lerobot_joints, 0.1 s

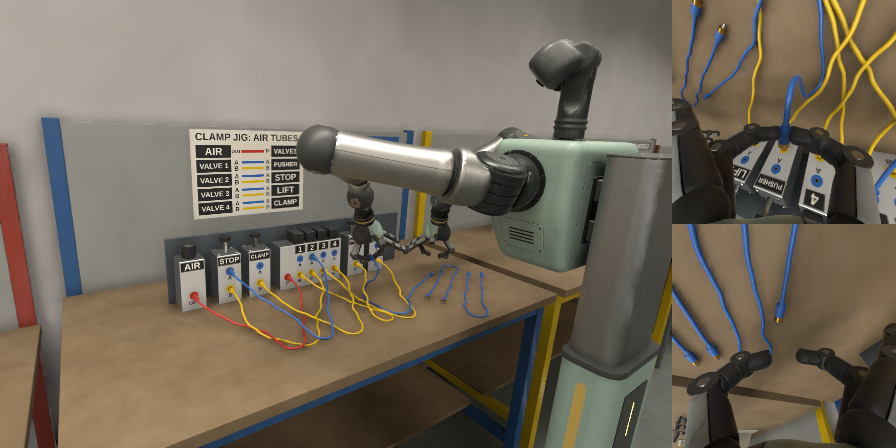R joints 105 20 -119 107 -72 -6 139, 525 -141 71, 19 -18 -96, 81 59 5, 24, tips 0 -22 129, 23 103 128, 0 20 130, -23 103 129. L joints 109 59 -118 122 -51 5 48, 489 186 125, 16 -38 -91, 27 90 -33, 6, tips 0 14 127, 23 -101 130, 0 -10 129, -23 -103 128. Torso joints 762. Base. Camera -400 934 527, 80 -55 -25, -55 -83 4
{"right_j1.pos": 104.6, "right_j2.pos": 20.2, "right_j3.pos": -119.3, "right_j4.pos": 106.6, "right_j5.pos": -72.5, "right_j6.pos": -6.0, "right_j7.pos": 138.8, "right_grip.pos": 19, "right_thumb_x.pos": 0.0, "right_thumb_y.pos": -22.1, "right_thumb_z.pos": 128.7, "right_index_x.pos": 23.0, "right_index_y.pos": 103.2, "right_index_z.pos": 128.3, "right_middle_x.pos": 0.0, "right_middle_y.pos": 20.1, "right_middle_z.pos": 130.2, "right_ring_x.pos": -23.0, "right_ring_y.pos": 102.9, "right_ring_z.pos": 128.9, "left_j1.pos": 109.5, "left_j2.pos": 59.1, "left_j3.pos": -118.0, "left_j4.pos": 121.7, "left_j5.pos": -51.2, "left_j6.pos": 5.1, "left_j7.pos": 48.0, "left_grip.pos": 5, "left_thumb_x.pos": 0.0, "left_thumb_y.pos": 13.7, "left_thumb_z.pos": 127.3, "left_index_x.pos": 23.0, "left_index_y.pos": -101.3, "left_index_z.pos": 130.4, "left_middle_x.pos": 0.0, "left_middle_y.pos": -10.3, "left_middle_z.pos": 129.3, "left_ring_x.pos": -23.0, "left_ring_y.pos": -102.9, "left_ring_z.pos": 128.0, "t1.pos": 761.5, "forward.pos": 0.0, "left.pos": 0.0, "turn_left.pos": 0.0}

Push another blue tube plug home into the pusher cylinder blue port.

{"right_j1.pos": 104.4, "right_j2.pos": 20.1, "right_j3.pos": -119.3, "right_j4.pos": 106.4, "right_j5.pos": -72.6, "right_j6.pos": -6.0, "right_j7.pos": 139.2, "right_grip.pos": 19, "right_thumb_x.pos": 0.0, "right_thumb_y.pos": -22.2, "right_thumb_z.pos": 128.5, "right_index_x.pos": 23.0, "right_index_y.pos": 103.0, "right_index_z.pos": 128.5, "right_middle_x.pos": 0.0, "right_middle_y.pos": 20.0, "right_middle_z.pos": 130.3, "right_ring_x.pos": -23.0, "right_ring_y.pos": 103.7, "right_ring_z.pos": 128.1, "left_j1.pos": 109.5, "left_j2.pos": 59.1, "left_j3.pos": -118.0, "left_j4.pos": 121.7, "left_j5.pos": -51.2, "left_j6.pos": 5.1, "left_j7.pos": 48.0, "left_grip.pos": 0, "left_thumb_x.pos": 0.0, "left_thumb_y.pos": -2.6, "left_thumb_z.pos": 116.0, "left_index_x.pos": 23.0, "left_index_y.pos": -103.6, "left_index_z.pos": 128.0, "left_middle_x.pos": 0.0, "left_middle_y.pos": 16.4, "left_middle_z.pos": 108.7, "left_ring_x.pos": -23.0, "left_ring_y.pos": -103.2, "left_ring_z.pos": 127.7, "t1.pos": 761.4, "forward.pos": 0.0, "left.pos": 0.1, "turn_left.pos": 0.0}
